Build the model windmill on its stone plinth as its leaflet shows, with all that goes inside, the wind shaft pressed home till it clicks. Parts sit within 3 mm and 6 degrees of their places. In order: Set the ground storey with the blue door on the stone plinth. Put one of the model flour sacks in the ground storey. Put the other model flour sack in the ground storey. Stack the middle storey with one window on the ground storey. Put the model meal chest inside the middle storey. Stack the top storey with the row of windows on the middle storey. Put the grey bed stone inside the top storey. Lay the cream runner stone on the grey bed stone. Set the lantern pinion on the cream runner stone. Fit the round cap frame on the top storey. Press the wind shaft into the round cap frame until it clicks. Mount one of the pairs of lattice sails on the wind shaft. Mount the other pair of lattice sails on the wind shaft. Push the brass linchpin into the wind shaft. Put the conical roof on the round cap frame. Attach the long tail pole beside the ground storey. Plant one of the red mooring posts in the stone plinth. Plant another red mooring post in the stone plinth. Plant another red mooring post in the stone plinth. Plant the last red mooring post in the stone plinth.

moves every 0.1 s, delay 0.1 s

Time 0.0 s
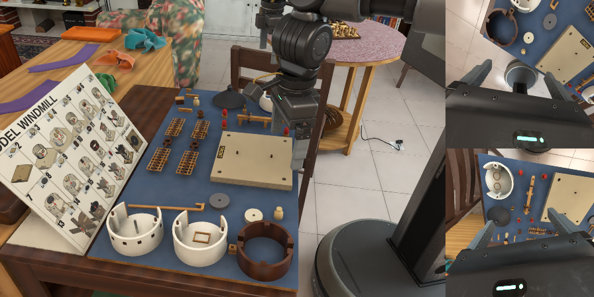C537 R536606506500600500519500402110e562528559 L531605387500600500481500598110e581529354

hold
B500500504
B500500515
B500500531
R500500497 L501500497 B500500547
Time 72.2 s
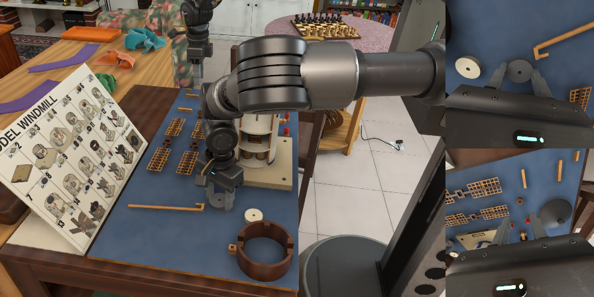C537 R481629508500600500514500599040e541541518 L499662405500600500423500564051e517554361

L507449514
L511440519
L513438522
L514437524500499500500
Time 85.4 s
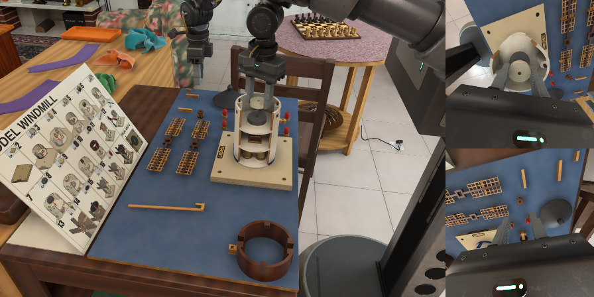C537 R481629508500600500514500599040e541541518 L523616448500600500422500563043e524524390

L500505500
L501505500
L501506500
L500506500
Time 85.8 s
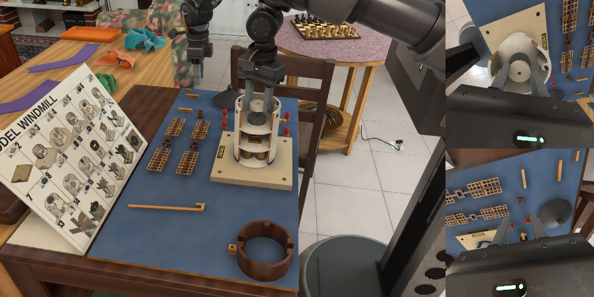C537 R481629508500600500514500599040e541541518 L523618448500600500422500563043e524525391

L500506500500500499500
L500505500
L501505500
L500505500
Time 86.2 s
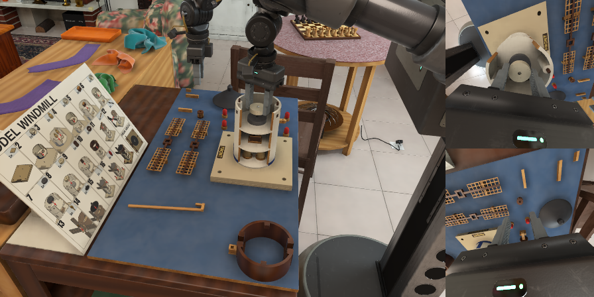C537 R481629508500600500514500599040e541541518 L523620448500600500422500563043e523527391

L500506500
L500506500
L501506500
L501505500
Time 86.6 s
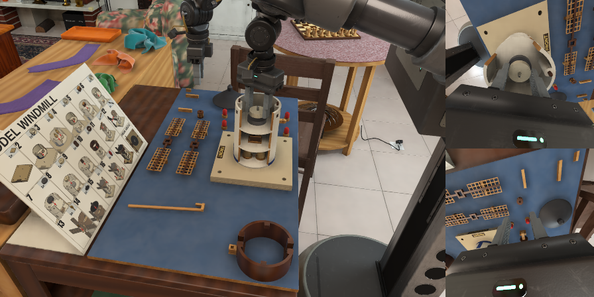C537 R481629508500600500514500599040e541541518 L523622448500600500422500563043e523528391

L501505500
L500504500
hold
L500500500
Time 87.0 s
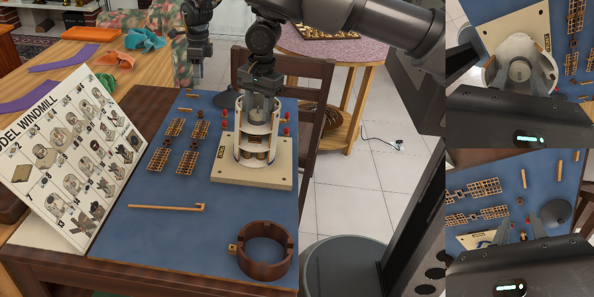C537 R481629508500600500514500599040e541541518 L523624448500600500422500563043e522530392

hold
hold
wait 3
L500500500500500500519
hold
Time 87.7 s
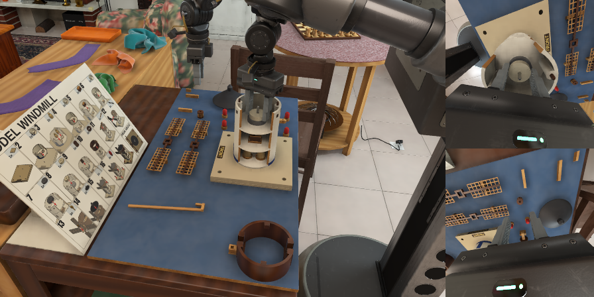C537 R481629508500600500514500599040e541541518 L523624448500600500422500563043e522530392

hold
hold
hold
hold
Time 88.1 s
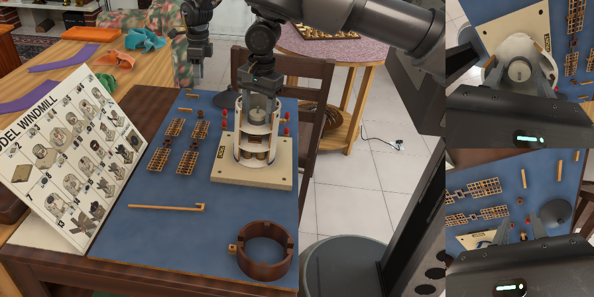C537 R481629508500600500514500599040e541541518 L523624448500600500422500563062e522530392

R500497500 L500497500
R500488500 L500486500
R500482500 L500473497
R501491500500501500500 L501463485
R502509499 L501462469
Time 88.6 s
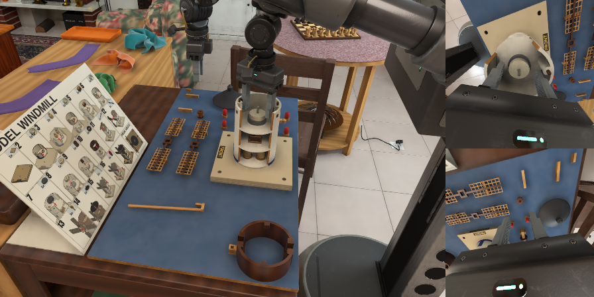C537 R481624508500600500514500599040e542539517 L523617447500600500422500563062e524523388

R501532499500501500500 L501473452
R500548499500501500500e496536499 L500486439
R500552500500502500500e496540499 L500498433
R499544500 L500505434
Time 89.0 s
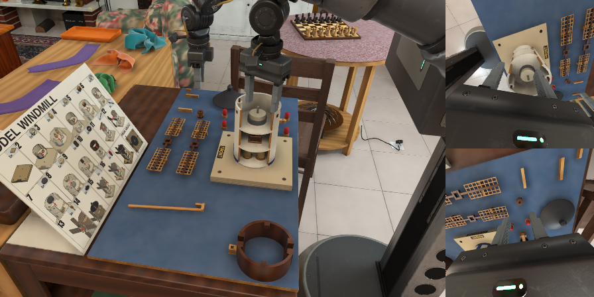C537 R482638508500600500516500599040e540550517 L523608427500600501422499563062e525518366

R500535500 L502512434
R501526500 L502516436e510511442
R501516500 L502520437
R500509500 L501522439
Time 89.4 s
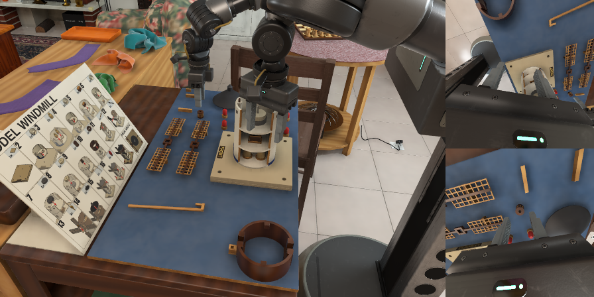C537 R482650508500600500517500599040e540558515 L523612404500600500422500563062e526521347

L501525438
L501525440
L502524445e522521455
L502522453e521517463
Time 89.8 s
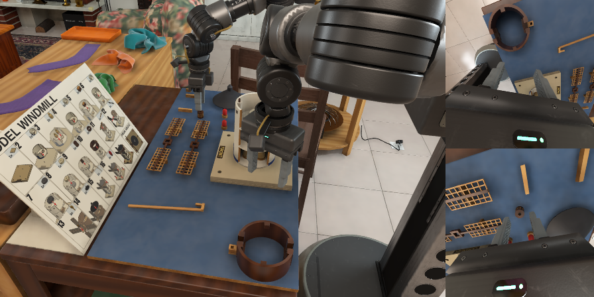C537 R481653508500600500517500599040e540560515 L523623377500600501422500563062e535532319

L501515468
L500508483
L500503494
hold
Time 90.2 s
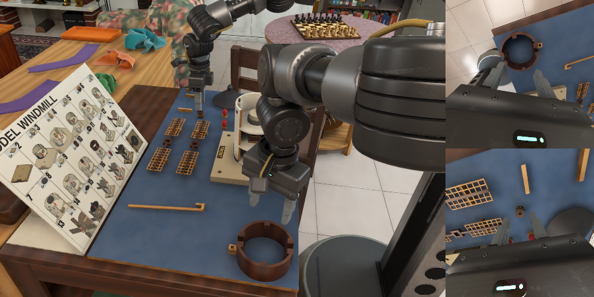C537 R481652508500600500517500599040e540560515 L523628365500600500422500563062e540535312

hold
hold
R500507500
R501515501
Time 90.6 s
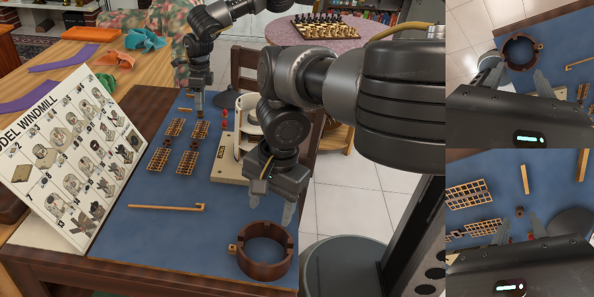C537 R481653508500600500517500599040e540560515 L523628365500600500422500563062e540535312

R501522500500501500500
R500523501501501500500
R500518500
R500511500
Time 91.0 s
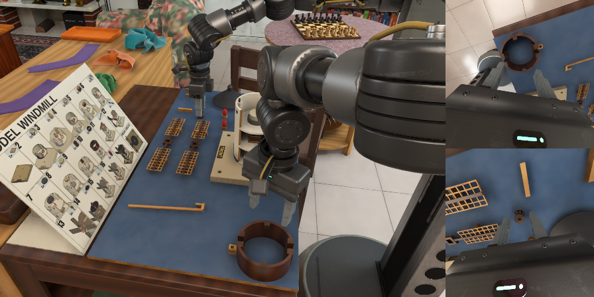C537 R482661508500600500518500598040e540567511 L523628365500600500422500563062e540535312

R500505500
hold
hold
hold
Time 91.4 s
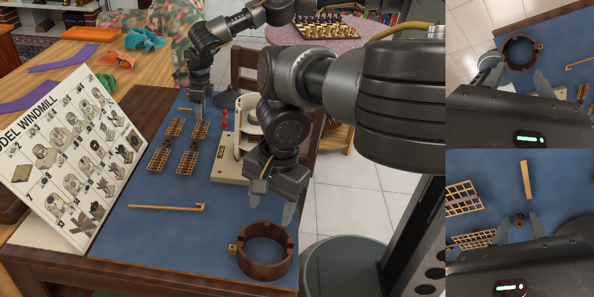C537 R482663508500600500517500598040e540569511 L523628365500600500422500563062e540535312

R500500500500500500460
hold
hold
hold
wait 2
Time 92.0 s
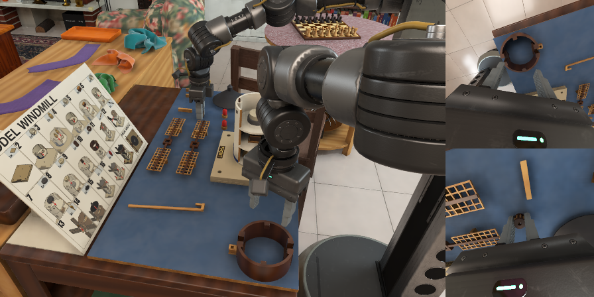C537 R482663508500600500517500598020e540569511 L523628365500600500422500563062e540535312

R500492500
R501480500
R502463497
R507449492
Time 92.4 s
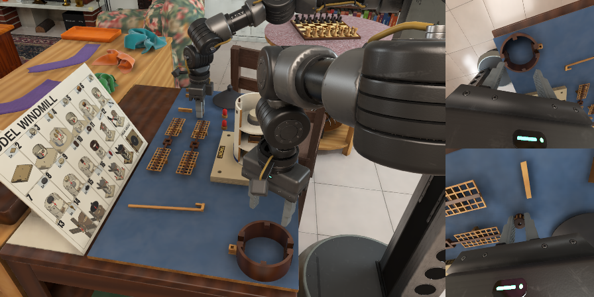C537 R482658508500600501517499598019e540562514 L523628365500600500422500563062e540535312

R512441485
R517440478
R522444470
R526449464
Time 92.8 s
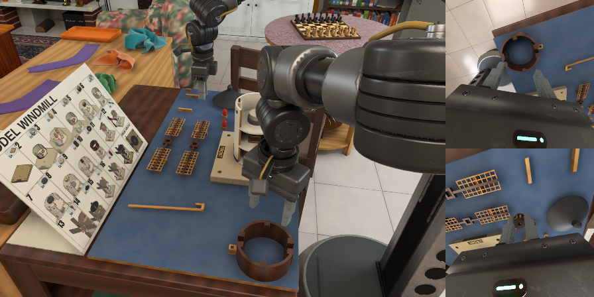C537 R486635501499600501517500598019e542543522 L523628365500600500422500563062e540535312

R530455460500499499500e507461498
R533459456e508461493
R535464453e508462486
R537470451e506468482
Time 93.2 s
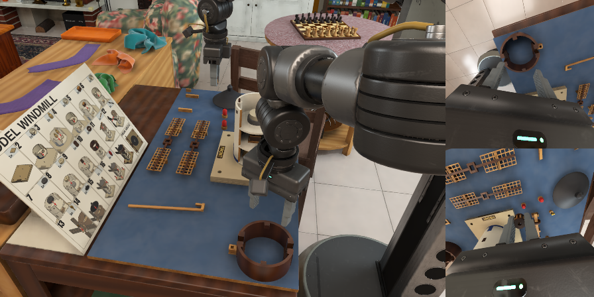C537 R498617485499600501516499599019e545528520 L523628365500600500422500563062e540535312

R538478449e504477479
R538487447e501487476
R538494447e502486470
R535497452e502487470
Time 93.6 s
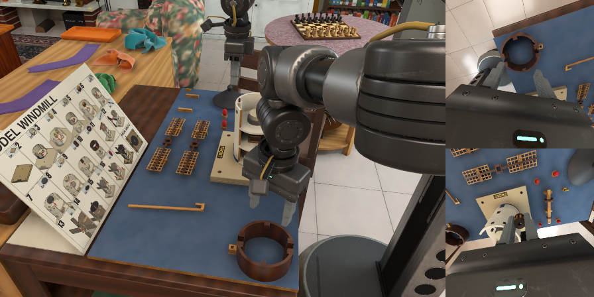C537 R511610467499600501516499599019e546522513 L523628365500600500422500563062e540535312

R530502460e500495474
R522508470e497505481
R513512482e497508487
R506512492
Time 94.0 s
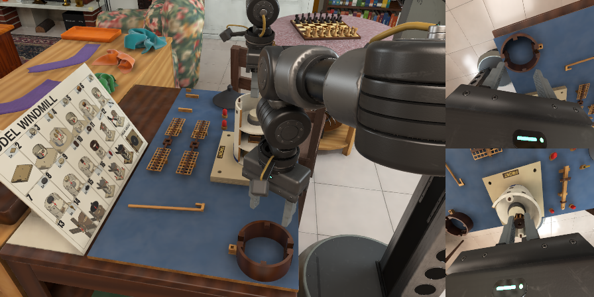C537 R523611449500600501517499599019e546520501 L523628365500600500422500563062e540535312

R502508499
R501504500 L500499500
R500501500
hold
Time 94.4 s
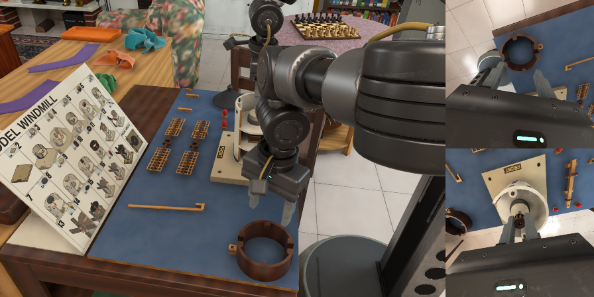C537 R524614448500600501517499599019e545522501 L523628365500600500422500563062e540535312

hold
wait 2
R500502501
R500504501
R500505500
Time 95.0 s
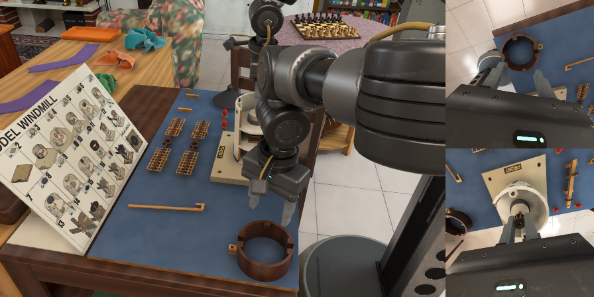C537 R524614448500600501517499599019e545522501 L523628365500600500422500563062e540535312

R500505500
R500506500
R500506500
R500506500
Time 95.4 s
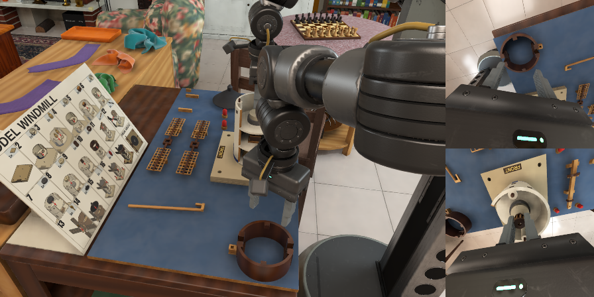C537 R523616448500600501517499599019e544523501 L523628365500600500422500563062e540535312

R500506500
R500507500
R500506500
R500506501
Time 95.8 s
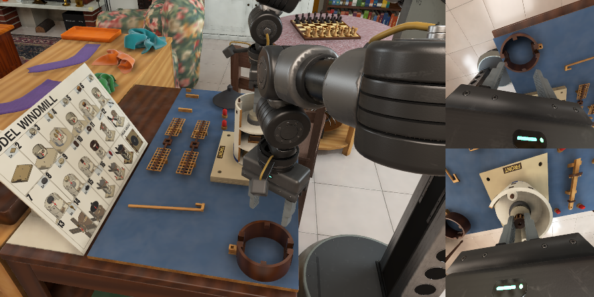C537 R523619448500600501517499599019e544526500 L523628365500600500422500563062e540535312

R500505501
R500506500
R500505500
hold
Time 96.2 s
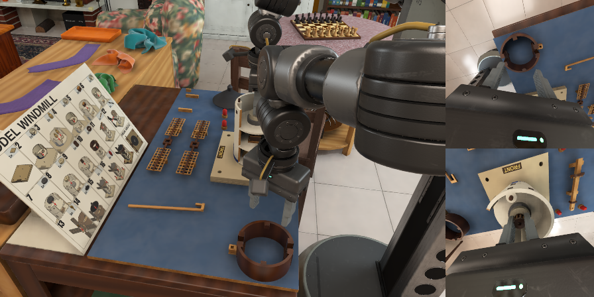C537 R523621448500600501517499599019e543527500 L523628365500600500422500563062e540535312

R500500500
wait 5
R500500500500500500520
hold
hold
